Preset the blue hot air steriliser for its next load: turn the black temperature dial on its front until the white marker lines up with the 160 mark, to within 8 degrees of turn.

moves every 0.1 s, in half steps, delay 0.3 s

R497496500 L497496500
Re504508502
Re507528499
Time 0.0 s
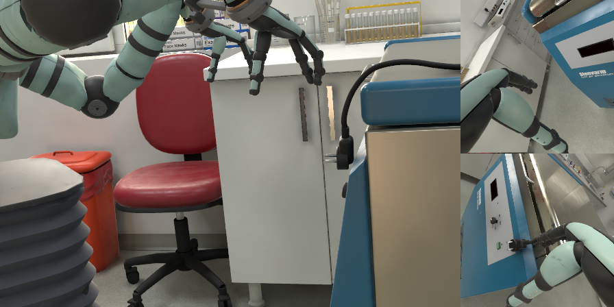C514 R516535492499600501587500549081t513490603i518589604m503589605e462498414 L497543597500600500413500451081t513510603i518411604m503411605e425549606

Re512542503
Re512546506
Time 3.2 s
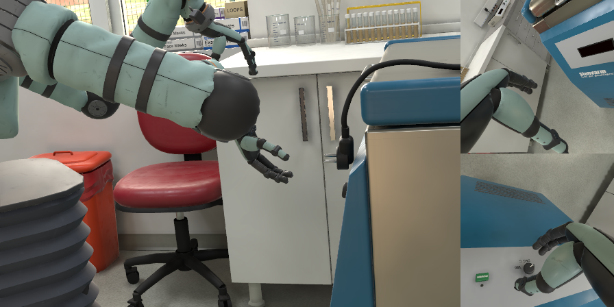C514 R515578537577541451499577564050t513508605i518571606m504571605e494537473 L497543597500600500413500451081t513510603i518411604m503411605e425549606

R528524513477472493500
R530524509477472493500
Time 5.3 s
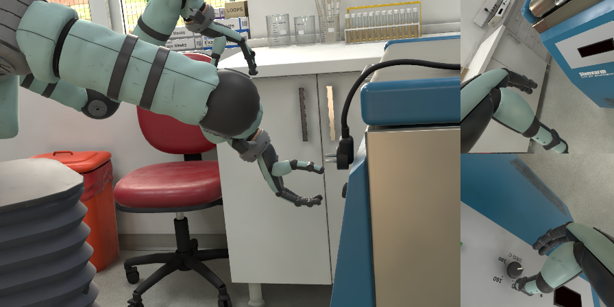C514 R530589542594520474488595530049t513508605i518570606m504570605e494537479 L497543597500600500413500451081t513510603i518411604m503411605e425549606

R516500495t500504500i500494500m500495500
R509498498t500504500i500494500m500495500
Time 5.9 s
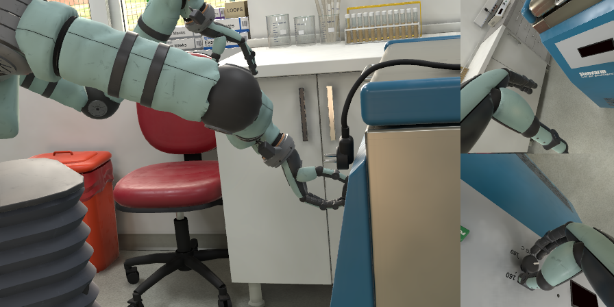C514 R539592539595520474488595530032t513516605i518561606m504561605e495536478 L497543597500600500413500451081t513510603i518411604m503411605e425549606

Rt500500499i500498500m500494500
Rt500506498i500495498m500498499
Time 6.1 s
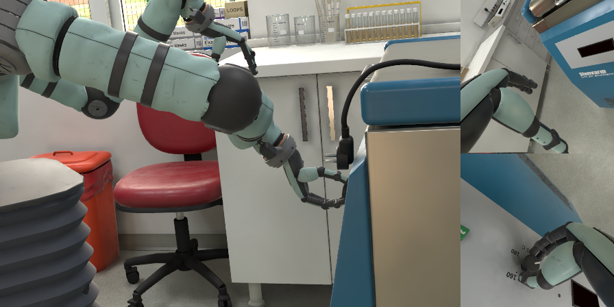C514 R540592539595520474488595530026t513518605i518557606m504558605e495536478 L497543597500600500413500451081t513510603i518411604m503411605e425549606

Rt501511497i500492497m500498498
Rt501516496i499490496m500497497
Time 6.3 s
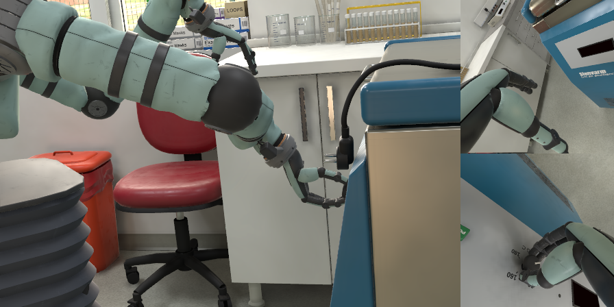C514 R540592539595520475488595530023t513519605i518555606m504555606e495536478 L497543597500600500413500451081t513510603i518411604m503411605e425549606

Rm500496498
R497496500504502499500i499490497
R497496500523506494500
R498496501547510488500
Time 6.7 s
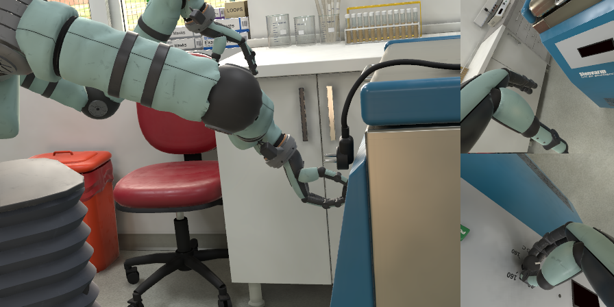C514 R540592539595520475488595530022t513520604i518554606m503555605e495536478 L497543597500600500413500451081t513510603i518411604m503411605e425549606

R498496501567514482500
R496498501581516476500
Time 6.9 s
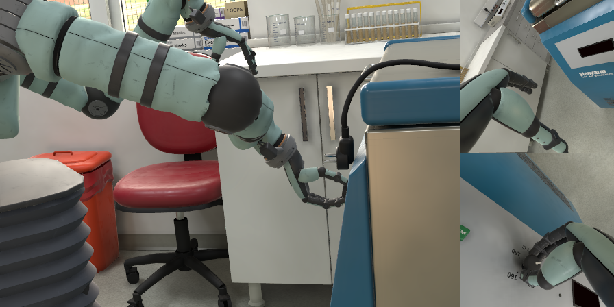C514 R540592539594520474488594532021t512521604i517554605m503555605e495536477 L497543597500600500413500451081t513510603i518411604m503411605e425549606

R496498501585516475500
R497496502587516477500
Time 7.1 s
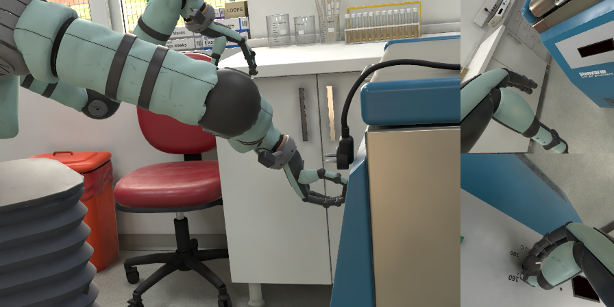C514 R540592539594521474494588547021t512521604i518554606m503555605e494537473 L497543597500600500413500451081t513510603i518411604m503411605e425549606

R497496502588516476500e455556472
R496496501587516474500
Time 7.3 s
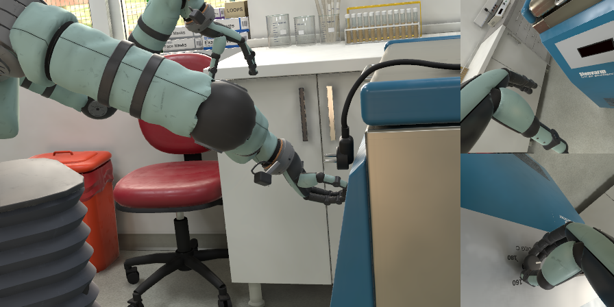C514 R540592539594520473505570571021t512521604i518555606m503555605e491541467 L497543597500600500413500451081t513510603i518411604m503411605e425549606

R494496502587516474500
R494496502588516476500e444566517
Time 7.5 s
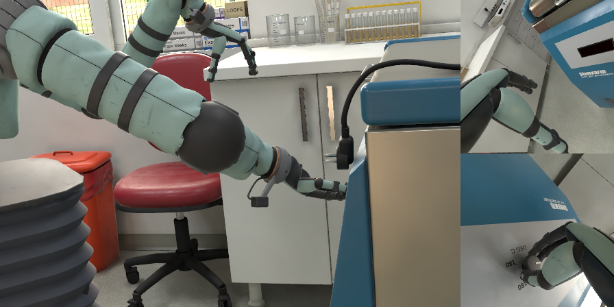C514 R540592539594521473516543589021t512521604i518554606m503555605e487547463 L497543597500600500413500451081t513510603i518411604m503411605e425549606

R494496502588516476500
R497496502587518474500
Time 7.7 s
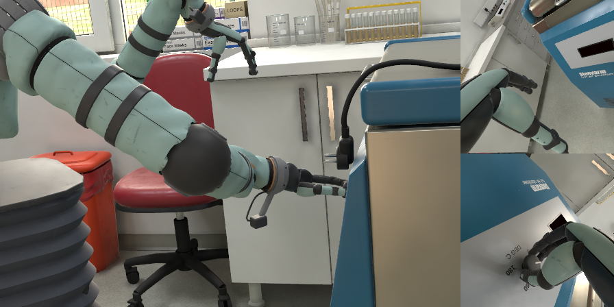C514 R540592539594521474525510596021t513521604i518555606m503555605e481553461 L497543597500600500413500451081t513510603i518411604m503411605e425549606

R497496502587518474500
R496496501587518474500e457538581
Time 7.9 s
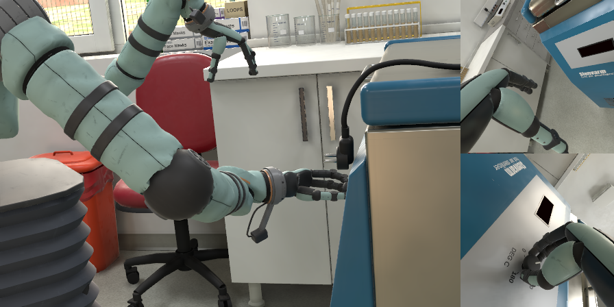C514 R540592540594521474531476592021t512521604i518555606m503555605e475560462 L497543597500600500413500451081t513510603i518411604m503411605e425549606

R496494501587518474500
R497494502584518477500
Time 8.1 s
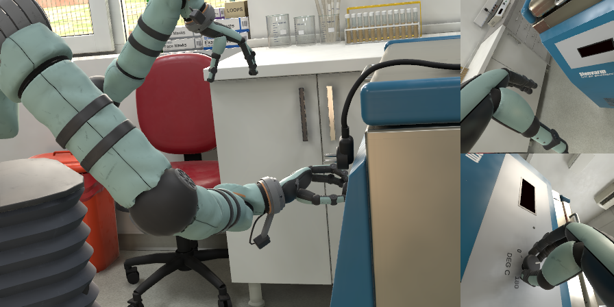C514 R541592540594521474534445577021t512521604i518554606m503555605e469567467 L497543597500600500413500451081t513510603i518411604m503411605e425549606

R496496501569514481500
R496496501548510487500t503514497
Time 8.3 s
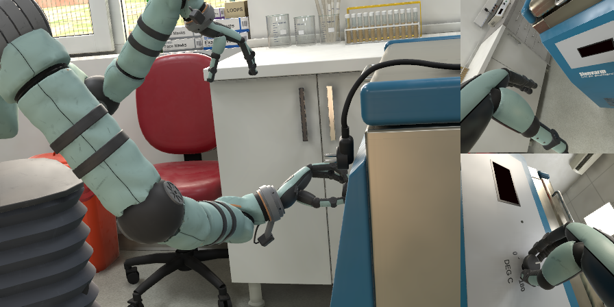C514 R540592540594521474532421552021t512521604i518555606m503555605e464571475 L497543597500600500413500451081t513510603i518411604m503411605e425549606

R496496501525506493500
hold
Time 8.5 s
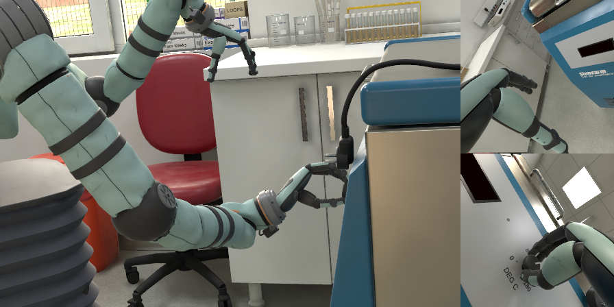C514 R541592540594521474527406522021t512521604i518554606m503555605e460574485 L497543597500600500413500451081t513510603i518411604m503411605e425549606

hold
Rt502509498i499492498
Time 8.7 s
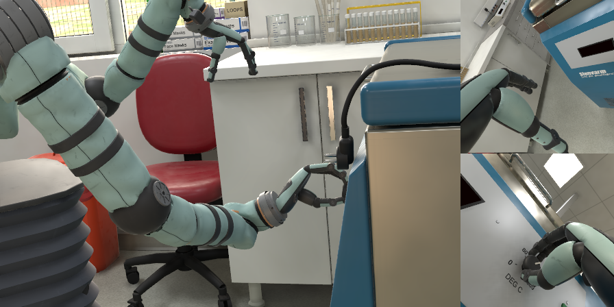C514 R540592540595520475522402502021t512521604i518554606m503555605e458573493 L497543598500600500413500451081t513510603i518411604m503411605e425549606

R494496502t501503499i500497499m500499499
R488494502t500499500i500501500m500501500
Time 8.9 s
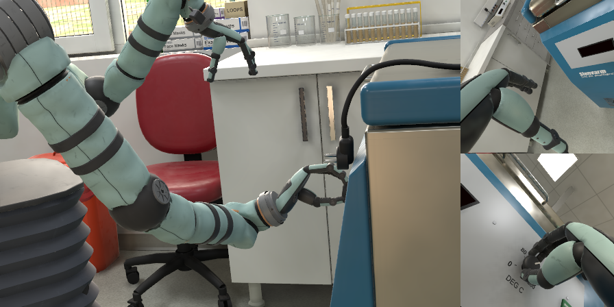C514 R540592540595520474520402499020t513522604i518554606m503555605e458573494 L497543597500600500413500451081t513510603i518411604m503411605e425549606

R480492503502500499500t500498500i500502500m500502500
R465490507t499496500i500503500m500503500
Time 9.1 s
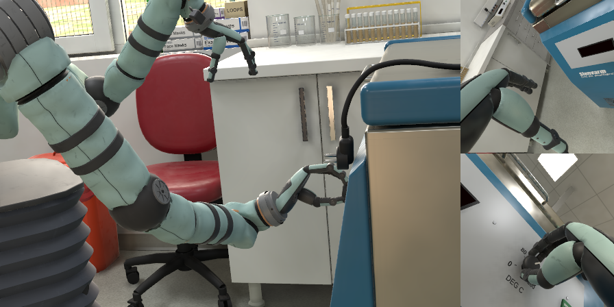C514 R540592540595520474521402499021t513522604i518555606m503555605e458573494 L497543597500600500413500451081t513510603i518411604m503411605e425549606

R446486512t499493500i500508500m500506500
R433482515t500489500i500512500m500511500
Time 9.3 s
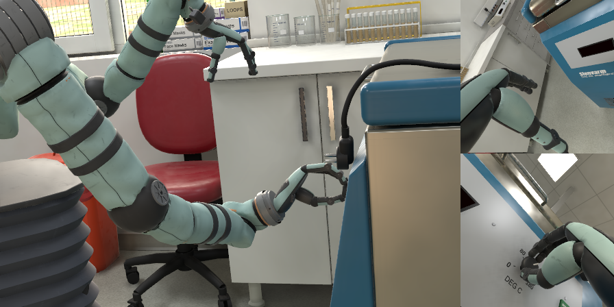C514 R539591540595520474521402499020t513522604i518554605m503555605e457574494 L497543598500600500413500451081t513510603i518411604m503411605e425549606

R427480517t500485501i500516500m500515501
R436482516t500485500i500516499m500515500
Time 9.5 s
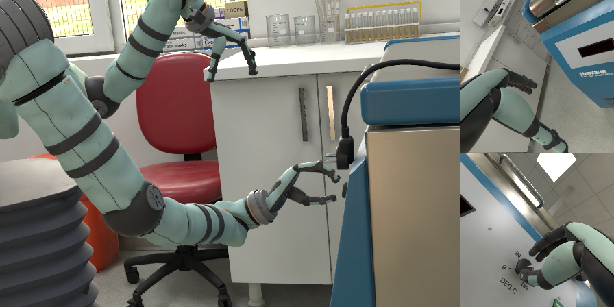C514 R534591542595520475520402498024t513520604i518556606m503557605e455575493 L497543598500600500413500451081t513510603i518411604m503411605e425549606

R453488512t500490500i500511500
R475492507
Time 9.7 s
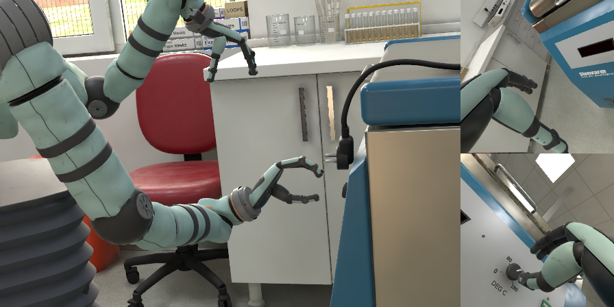C514 R527589543595520475521402498037t513514604i518564606m503564605e451577491 L497543597500600500413500451081t513510603i518411604m503411605e425549606

hold
hold
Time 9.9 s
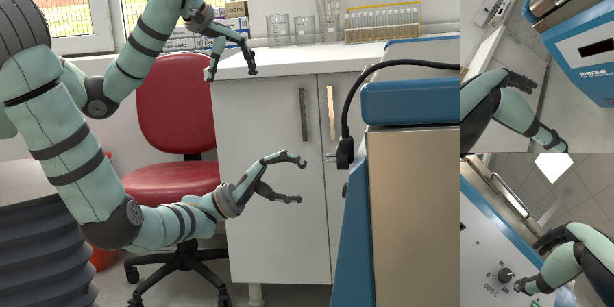C514 R520587545595520475521402498056t512505605i518573605m503573605e447578491 L497543597500600500413500451081t513510603i518411604m503411605e425549606

hold
hold
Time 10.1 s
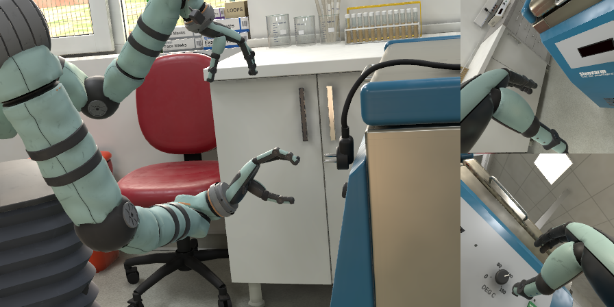C514 R518587546595520475520402498062t513502604i518577606m503576605e445579491 L497543598500600500413500451081t513510603i518411604m503411605e425549606

hold
hold
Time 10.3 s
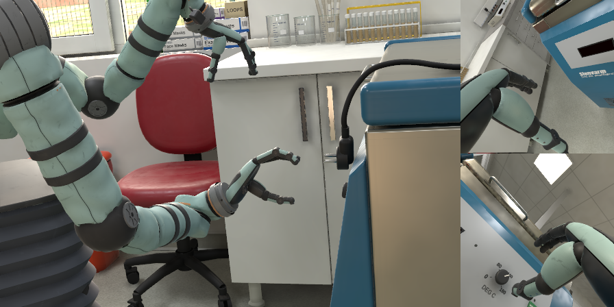C514 R518587546595520474520402498062t513502604i518577606m503576605e445579491 L497543598500600500413500451081t513510603i518411604m503411605e425549606

hold
hold
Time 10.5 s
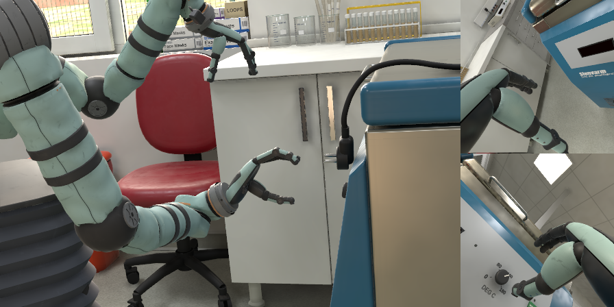C514 R518587546595520474520402498063t513502604i518577606m503576605e445579491 L497543598500600500413500451081t513510603i518411604m503411605e425549606

hold
hold
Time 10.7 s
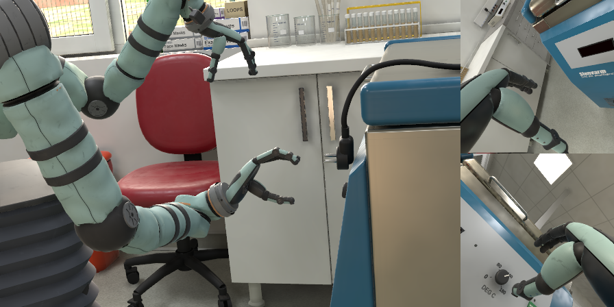C514 R518587546595520474520402498063t513502604i518577606m503576605e445579491 L497543598500600500413500451081t513510603i518411604m503411605e425549606

hold
hold
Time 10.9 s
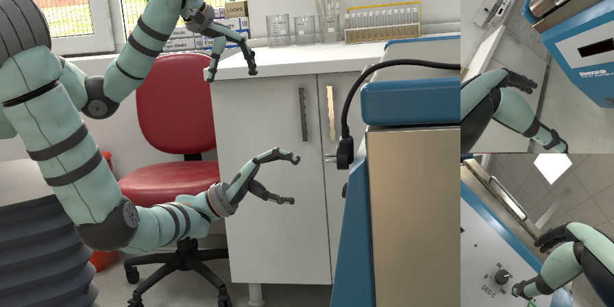C514 R519587546595520474520402498063t513502604i518577606m503576605e445579491 L497543598500600500413500451081t513510603i518411604m503411605e425549606

done
